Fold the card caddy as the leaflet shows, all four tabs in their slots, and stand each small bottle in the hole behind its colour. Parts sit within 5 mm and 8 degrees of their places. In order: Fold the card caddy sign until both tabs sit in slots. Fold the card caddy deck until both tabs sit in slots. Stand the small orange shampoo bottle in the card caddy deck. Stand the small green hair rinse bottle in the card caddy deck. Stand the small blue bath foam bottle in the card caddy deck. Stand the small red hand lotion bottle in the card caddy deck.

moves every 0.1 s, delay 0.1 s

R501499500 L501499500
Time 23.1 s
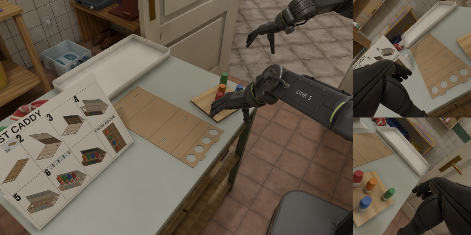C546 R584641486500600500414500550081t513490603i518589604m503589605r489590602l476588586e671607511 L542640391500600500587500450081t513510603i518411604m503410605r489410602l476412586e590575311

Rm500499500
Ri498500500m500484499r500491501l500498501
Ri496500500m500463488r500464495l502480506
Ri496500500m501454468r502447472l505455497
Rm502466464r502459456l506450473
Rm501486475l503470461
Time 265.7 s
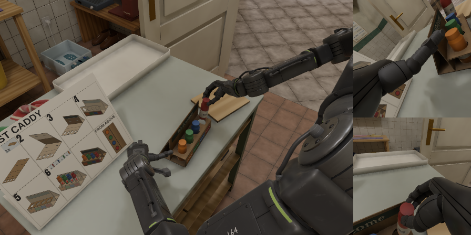C546 R531667439441580487478500598019t513522604i520555605m505553605r491536547l481535543e632610440 L477684383497597524511524404038t598461541i522413605m504407605r489406601l472423591e508623286

R492504488
hold
hold
hold
hold
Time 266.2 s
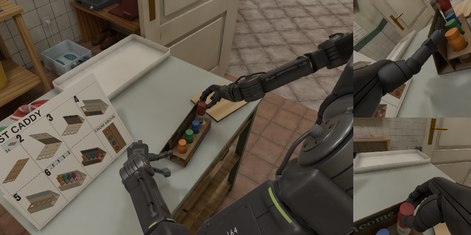C546 R528668435441580487478500598019t513522604i520555605m505553605r491536547l481535543e629613438 L477684383497597524511524404038t598461541i522413605m504407605r489406601l472423591e508623286

R501500500501500497500
R501500500501500495500
R501501500502500493500
R501502499501500494500e491498504
R501501499501500495500
hold
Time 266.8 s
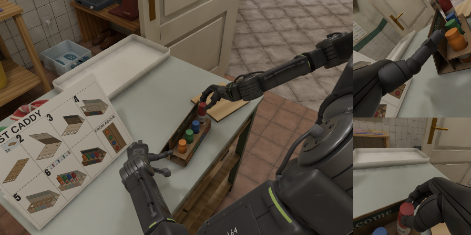C546 R529669436447584488478500598019t513522604i520555605m505553605r491536547l481535543e628613438 L477684383497597524511524404038t598461541i522413605m504407605r489406601l472423591e508623286

R501499500m500490496
hold
hold
R501500499
R501501499
R501502499
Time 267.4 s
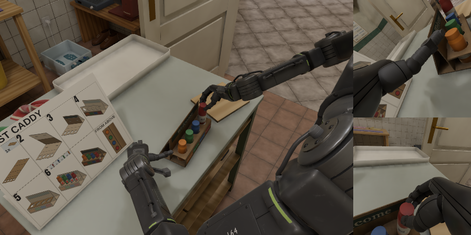C546 R529669436448585488478500598019t512522604i520555605m506553605r491536547l481535543e626613439 L477684383497597524511524404038t598461541i522413605m504407605r489406601l472423591e508623286

R501502500
R501502500
R501503500
R501503499
R501503499
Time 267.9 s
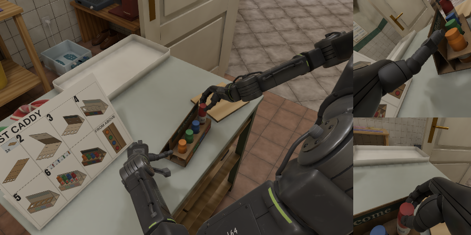C546 R529671436448585488478500598019t512522604i520555605m506553605r491536547l481535543e626613439 L477684383497597524511524404038t598461541i522413605m504407605r489406601l472423591e508623286

hold
hold
hold
R501503500
R501507500
R500511499
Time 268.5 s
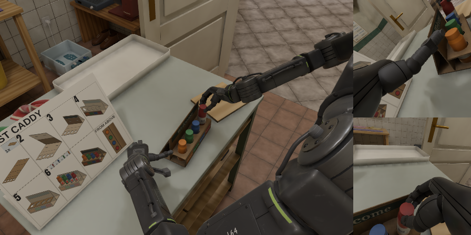C546 R529672436448585488478500598019t512522604i520555605m506553605r491536547l481535543e626613438 L477684383497597524511524404038t598461541i522413605m504407605r489406601l472423591e508623286

R500513499
R500514499
R501514499
R501512499
R501510499
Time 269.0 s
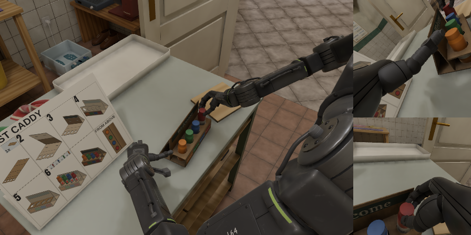C546 R529677436448585488478500598019t512522604i520555605m506553605r491536547l481535543e626616436 L477684383497597524511524404038t598461541i522413605m504407605r489406601l472423591e508623286

R501508499
R501507499
R501505499
R501504499
hold
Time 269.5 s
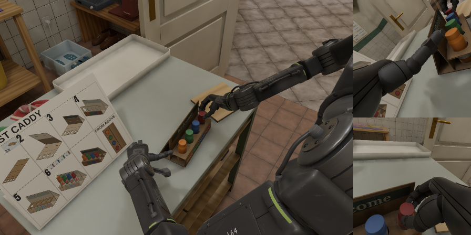C546 R529681436448585488478500598019t512522604i520555605m506553605r491536547l481535543e625617435 L477684383497597524511524404038t598461541i522413605m504407605r489406601l472423591e508623286

hold
hold
Rt501513497i499494498m499494498
Rt500499500i500499500m500499500
Ri500501500m500501500
Rt500499500i500502500m500502500
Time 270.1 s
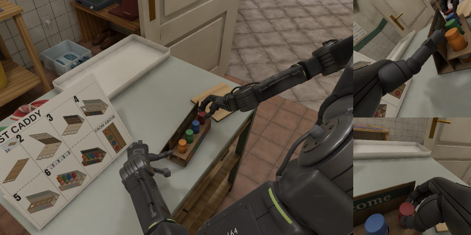C546 R529681436448585488478500598022t513520605i520555606m506554606r491536547l481535543e625617435 L477684383497597524511524404038t598461541i522413605m504407605r489406601l472423591e508623286

Rt500499500i500502500m500502500
Rt500498500i500503500m500503500
Rt500493500i500508500m500509500r500500501l500499503
Rt500493500i500508500m500510500r500498505
Rt500495500i500506500r500499504l501499505
hold
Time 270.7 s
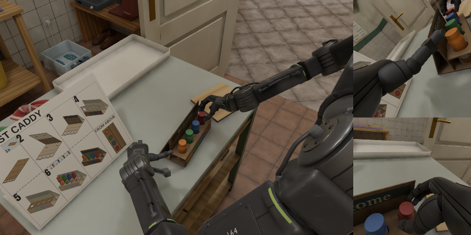C546 R529681436448585488478500598039t513513605i520565606m506564606r491534550l481534545e625617435 L477684383497597524511524404038t598461541i522413605m504407605r489406601l472423591e508623286

Rr500500502l500500502
Rl500500501
R501499499r500500502l500500501
R501499498
R502497498r500500502l500500501
R502494497t500501500
R503490498
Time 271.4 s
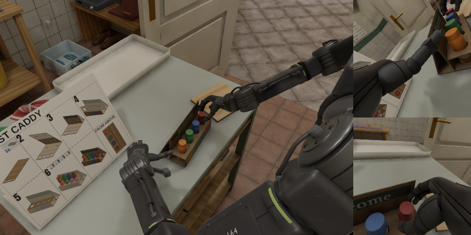C546 R529681435448585488478500598042t513512605i520566606m506566606r491534554l482534549e625617435 L477684383497597524511524404038t598461541i522413605m504407605r489406601l472423591e508623286

R503486499l501499501
R504483500e503492507
R504481500
R506480500
R510479499
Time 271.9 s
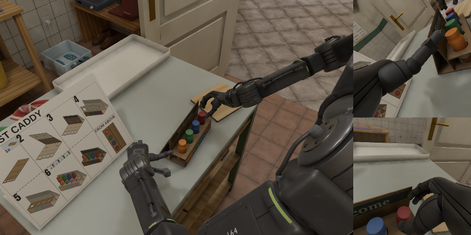C546 R530675435448585488478500598041t513513605i520566606m506566606r491534555l482533550e627615437 L477684383497597524511524404038t598461541i522413605m504407605r489406601l472423591e508623286

R514480499
R517480498
R516484498
hold
hold
